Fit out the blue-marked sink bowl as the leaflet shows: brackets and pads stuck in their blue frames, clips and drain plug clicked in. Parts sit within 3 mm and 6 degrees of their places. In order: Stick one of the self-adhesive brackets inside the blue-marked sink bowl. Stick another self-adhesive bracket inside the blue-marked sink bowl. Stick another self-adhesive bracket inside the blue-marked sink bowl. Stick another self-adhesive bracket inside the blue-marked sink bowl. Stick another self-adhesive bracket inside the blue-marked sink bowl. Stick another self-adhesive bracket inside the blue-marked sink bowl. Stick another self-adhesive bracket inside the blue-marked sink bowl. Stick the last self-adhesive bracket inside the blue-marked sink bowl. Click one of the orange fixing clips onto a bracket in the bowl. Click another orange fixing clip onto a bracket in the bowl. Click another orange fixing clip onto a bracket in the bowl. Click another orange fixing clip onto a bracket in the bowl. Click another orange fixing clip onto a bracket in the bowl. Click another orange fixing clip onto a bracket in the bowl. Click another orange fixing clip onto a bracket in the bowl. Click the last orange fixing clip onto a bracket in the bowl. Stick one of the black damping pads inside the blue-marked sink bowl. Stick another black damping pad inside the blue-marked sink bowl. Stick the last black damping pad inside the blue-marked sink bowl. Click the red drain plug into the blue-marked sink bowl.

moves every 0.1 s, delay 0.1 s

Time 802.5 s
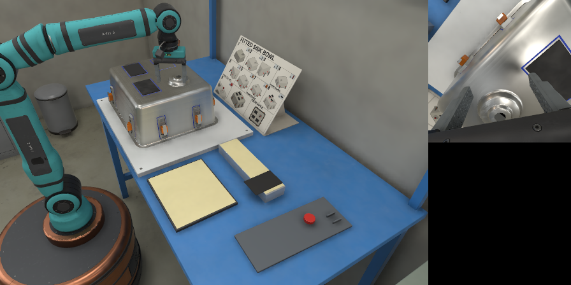C539 R464646517499600500400499510085

R544512452499516499500
R545514454499516500500
R544516454499516499500
R543517452499516499500
R543517451499516499500
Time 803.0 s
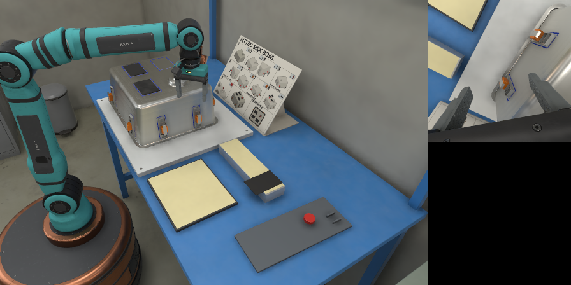C539 R482652498499600500405499532085

R543518451499516500500
R544518453499516500500
R544518454499516499500
R543518453499516499500
R542518452499516499500
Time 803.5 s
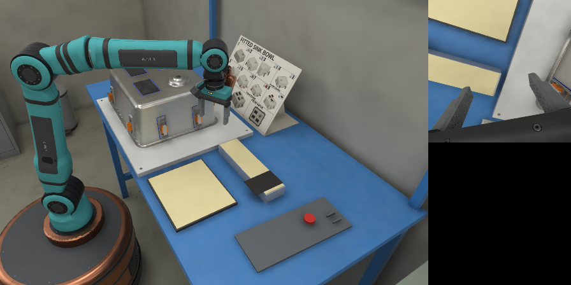C539 R504661475499600500417499556085

R542519453500516499500
R542519454500516499500
R541520454500516499500
R540521454499515499500
R540522454499515499500
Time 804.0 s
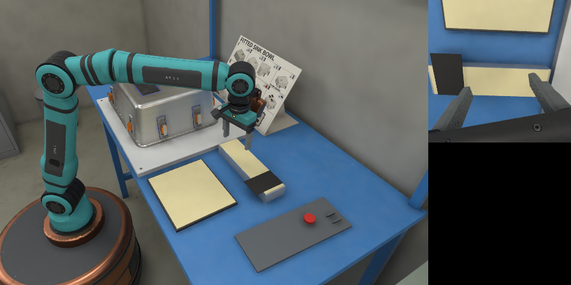C539 R521670456499600500432499573085

R540523456500515499500
R535526460500514499500
R528530465500512500500
R517531475499508500500
R511529484499505499500
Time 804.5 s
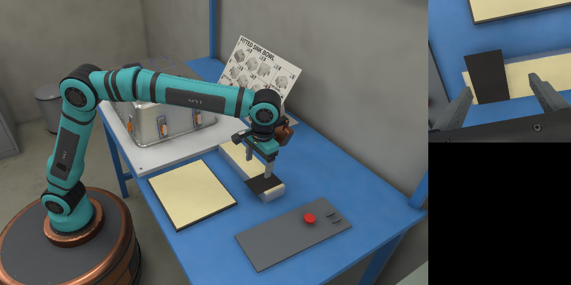C539 R536682439499600501448499586085

R505523492
R501514496
R499506499500500500500
hold
R499499500
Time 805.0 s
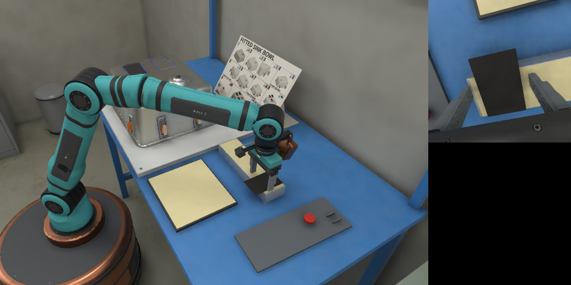C539 R538689437500600500450500586085

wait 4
R498498501
hold
hold
hold
R499501498
R499504497
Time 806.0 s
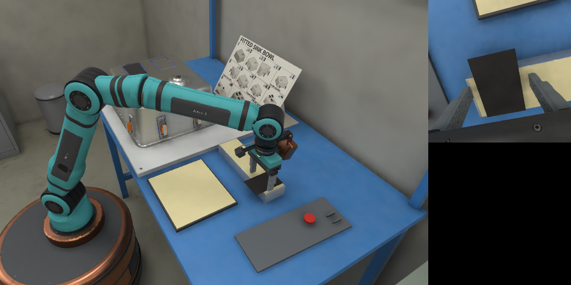C539 R537690437500600500450500586085

R499506497
R499506498
R498505500
R498503500
R498501500
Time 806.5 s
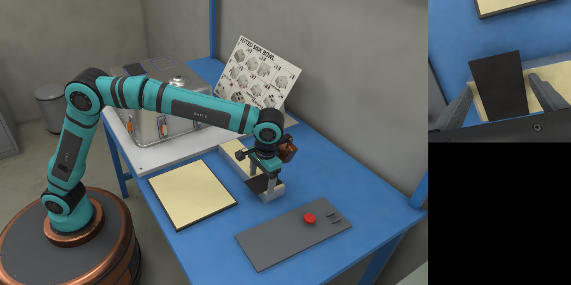C539 R537693436500600500450500586085

hold
R498500500500500500460
R498500500500500500460
R499500500500500500460
R499500500500500500490
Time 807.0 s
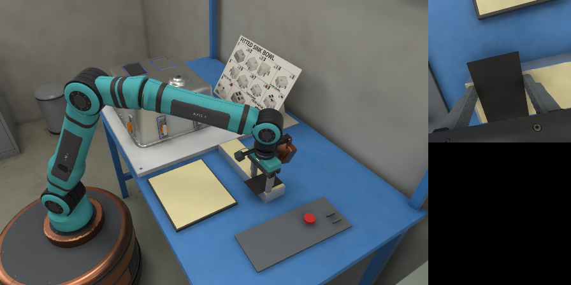C539 R537693436500600500450500586069

R499498499500500500490
R499494499500500500490
R499490499
R499484501
R499483501
R499484501
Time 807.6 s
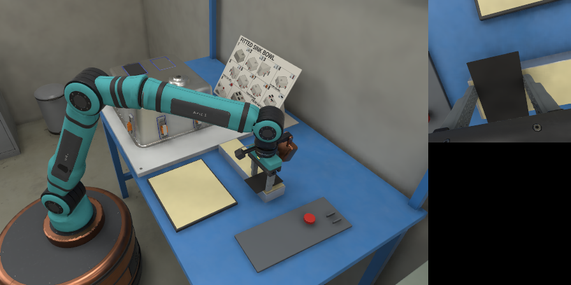C539 R537689436500600500450500586069

R498489500
hold
hold
hold
R498491501
R496482505500499500500
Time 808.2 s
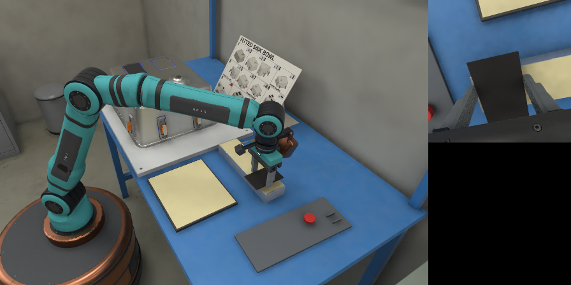C539 R537686436500600500450500586069

R491471514500496499500
R484465526500492500500
R477464538500488500500
R473467547500486500500
R470471552500484500500
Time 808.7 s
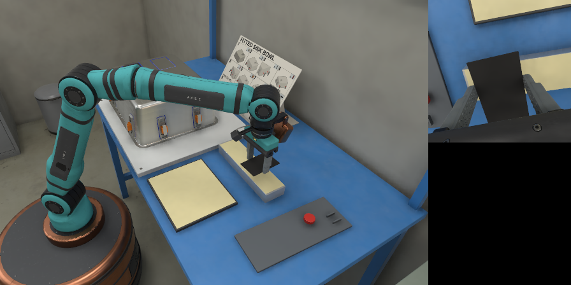C539 R532674446500600500441500581069

R469473555500484500500
R469475556500484500500
R468475556501484500500
R466474555501483501500
R464473555501483501500
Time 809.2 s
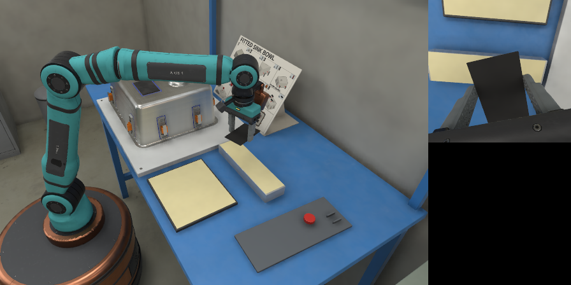C539 R517662473500600499421501561069

R464474555501483500500
R464477556501483500500
R465479557501483500500
R466481558501483500500
R465481557501483500500
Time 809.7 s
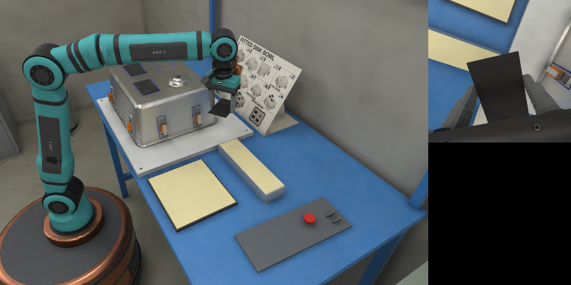C539 R503653495500600500409500541069

R464481555501483500500
R463482554501483500500
R463484554502483500500
R461486555502483500500
R459488556501483501500
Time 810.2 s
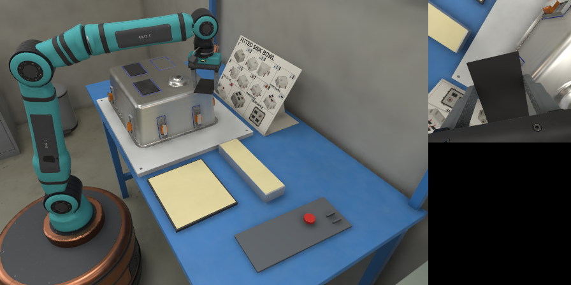C539 R485645522501600501401501512069

R457490557501483500500
R457492557501482500500
R458493557501482500500
R458494556501483501500
R459496557500483501500
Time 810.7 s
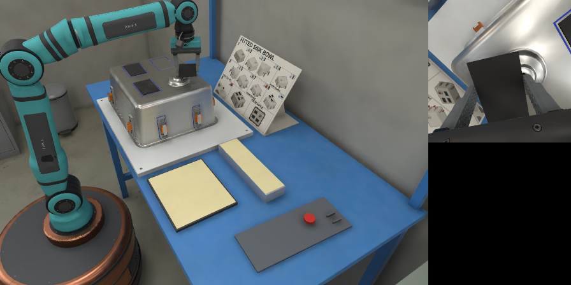C539 R468642545501600501401501487069

R460498557500483501500
R460500557500482500500
R461502556500483500500
R463506552500484500500
R468512545500486500500
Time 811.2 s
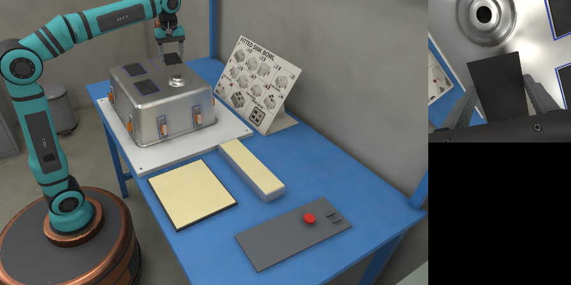C539 R451642570501600500408501462069

R476519533501489501500
R484523521501493501500
R491520511
R495515505500499500500
hold
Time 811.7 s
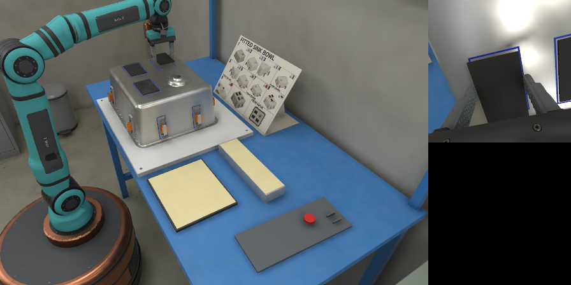C539 R442650582500600500413500450069

R499502499
hold
hold
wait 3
R499500499
R500500499
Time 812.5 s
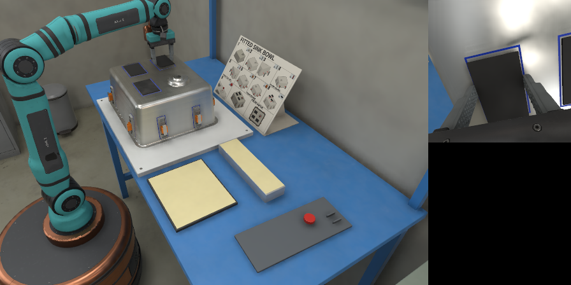C539 R442652582500600500413500450069

hold
hold
hold
R498501498500500500506
R498503498
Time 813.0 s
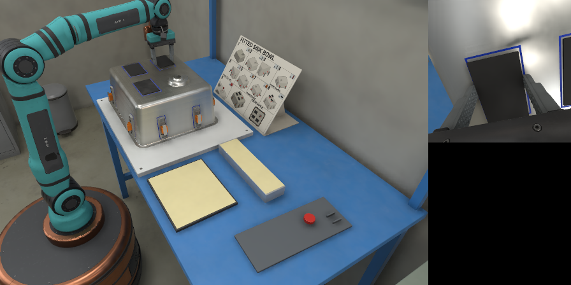C539 R442653582500600500413500450069

R498505498
R499504498
hold
R499500499
hold
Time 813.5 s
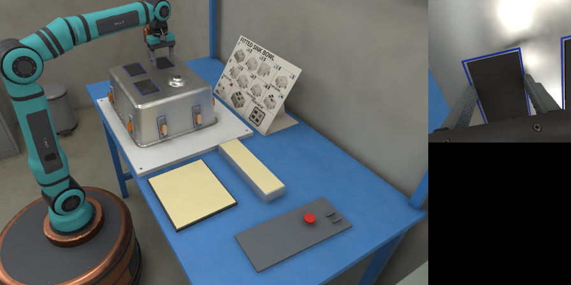C539 R442654582500600500413500450069

hold
R499499499500499500514
R499499499500499500510
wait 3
R500496499
R499494500
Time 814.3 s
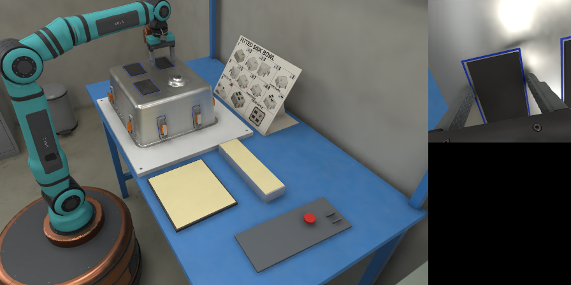C539 R442654582500600500414500449079

R498492501
R496493503500500500496
R494496505
R494498505500500500496
R495499503500500500496
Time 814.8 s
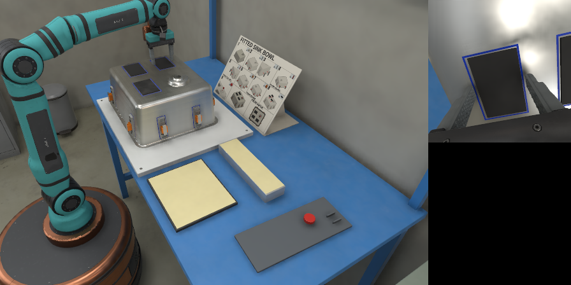C539 R440652583500600500414500449074

R498500500
R499503499501500500496
R500505499
R499506499500500500496
R499504499
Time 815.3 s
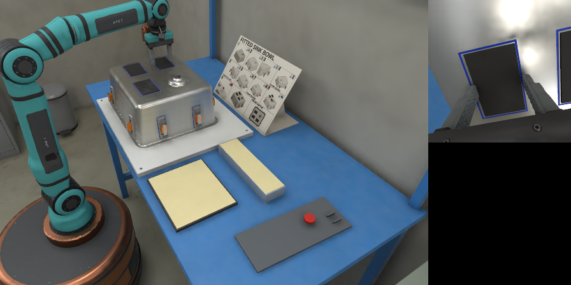C539 R440653584500600500414500449063

R499503499500500500496
R499504499
R499504500500500500496
hold
R500504500500500500496
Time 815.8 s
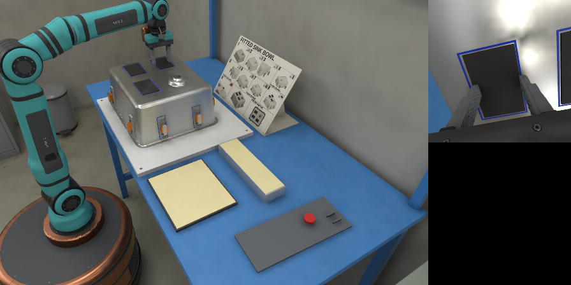C539 R440653583500600500414500449059

hold
R500504500500500500496
R500503500
R500499500500500500496
R499493500
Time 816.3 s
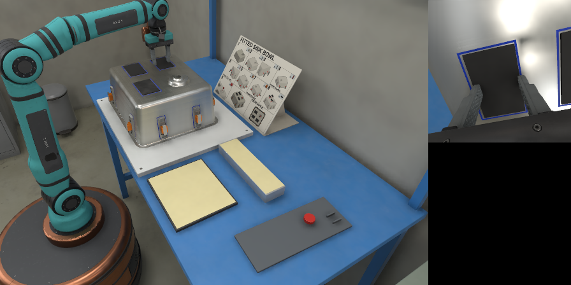C539 R440653583500600500414500449052

R499485500500500500496
R498478499
R499477499500500500496
R499480498
R499487499
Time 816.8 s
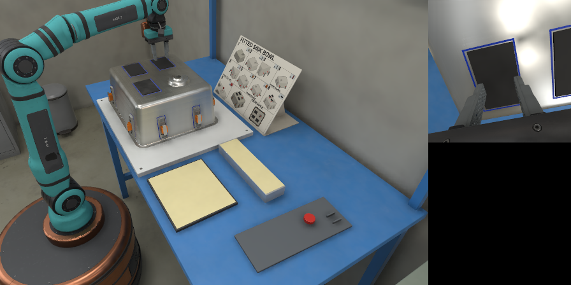C539 R440646584500600500414500449044

hold
hold
hold
R501492497500501500505
R504484493500502500500
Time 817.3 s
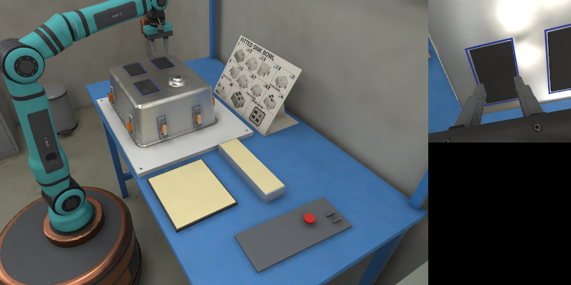C539 R440644583500600500414500449049

R513479482500506499500
R523480470500511499500
R532487458500516500500
R537495450500519500500
R539503447499520500500
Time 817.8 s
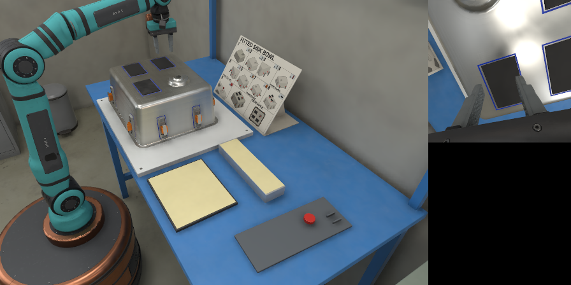C539 R450638570500600500406500465049

R539507446499520499500
R540509446499520499500
R541509446499521499500
R541509446499521500500
R540508447499521500500
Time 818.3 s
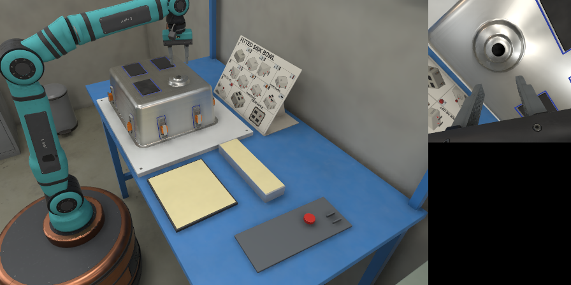C539 R469641546500600500400500497049

R540508447499521500500
R540507446499522499500
R541507446498522499500
R541506446498522499500
R540507446499522500500
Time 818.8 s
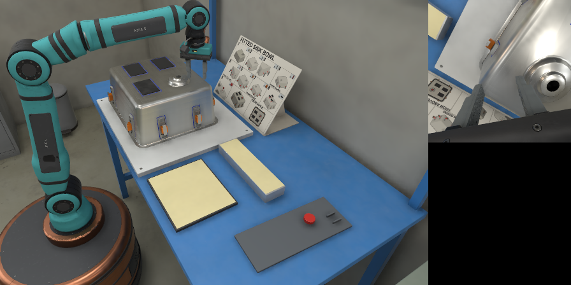C539 R487645523499600499405500530049

R540508445499522500500
R539508444499522500500
R539508444499522500500
R539509445499522499500
R539511446499522499500
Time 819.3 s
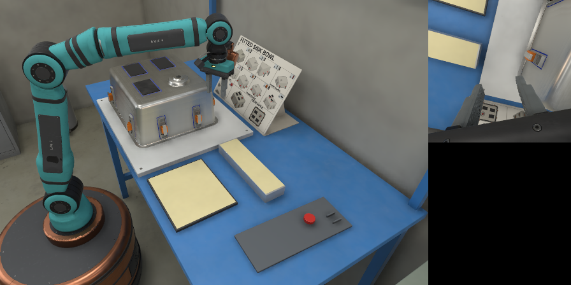C539 R506649498498600499420499560049

R538514447499522500500
R537516447499522500500
R537518447499522500500
R537519447499521499500
R536519447499521499500
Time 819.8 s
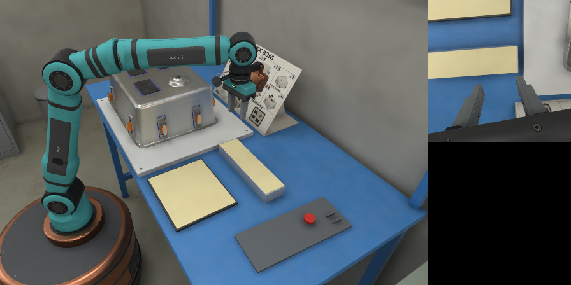C539 R523657474497600499445499584049

R536520447499521499500
R536519448499521500500
R537518447500521500500
R537518447500521499500
R536519447500521499500
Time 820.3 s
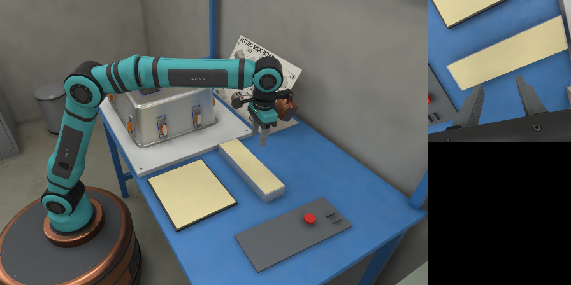C539 R540666451497600500475499597049

R535519446499521499500
R536519445499521499500
R535519444499521499500
R534520446499521499500
R533521446499521499500
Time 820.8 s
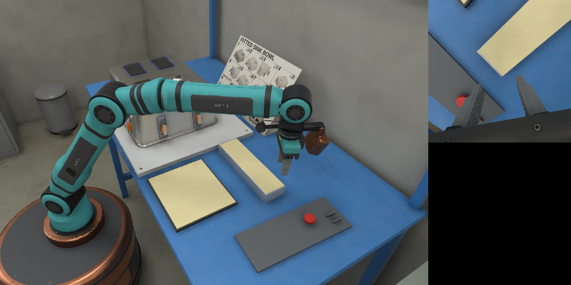C539 R555674429498600501505500600049

R532522448499520499500
R529525452500518499500
R525527459500516499500
R519529471500511499500
R512528482499507499500
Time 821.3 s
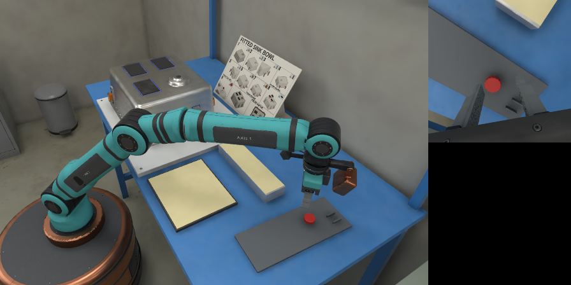C539 R570687406499600501535499594049

R505522492
R501514497499502499500
R499506499
R499502500
hold
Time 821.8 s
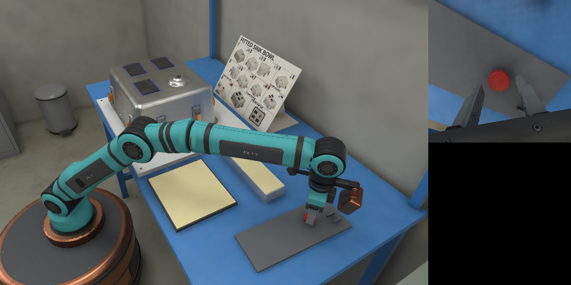C539 R572694404500600500538500592049

hold
hold
hold
hold
R498497501
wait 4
R498503500
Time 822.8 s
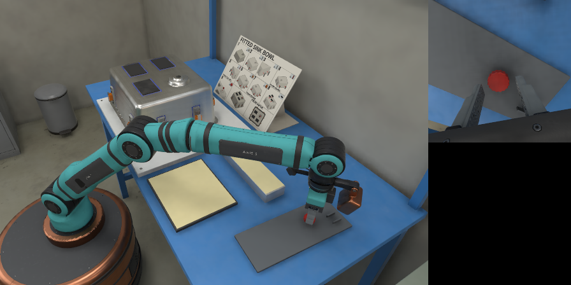C539 R572694404500600500538500593049

R497507500
R497510499
R497508499
R498506499
R498503500
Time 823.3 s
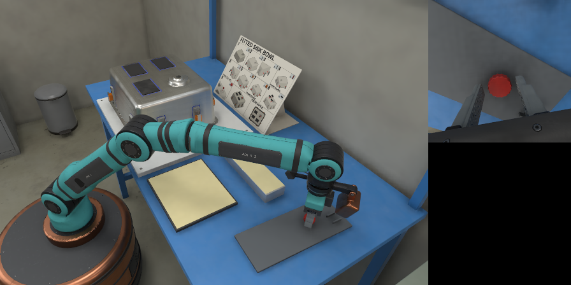C539 R571698404500600500538500593049

R499501500
hold
hold
R499498500500500500460
R498498500500500500460
R498498500500500500463
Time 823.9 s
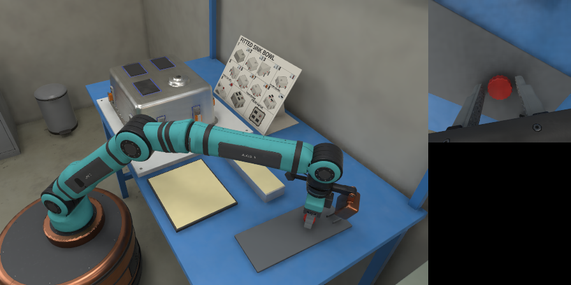C539 R571698404500600500538500593033

hold
R499496500
R499493500
R499489500
R498485501
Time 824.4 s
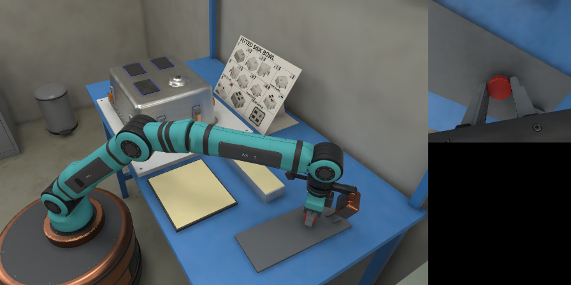C539 R571697404500600500538500593033

R498484500
R499484500
R499488500
hold
R499497500
